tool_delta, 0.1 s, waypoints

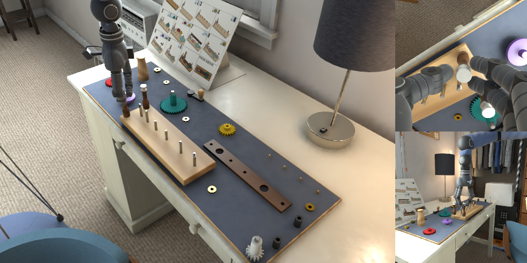R -229 578 827, 0 100 0, -7 0 100, 20, tips 0 -22 177, 15 21 178, -15 20 178. Base. Camera 701, -1 66 75, 100 1 0

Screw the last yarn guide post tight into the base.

R500501499500500476499i500500500m500500500 B500500500
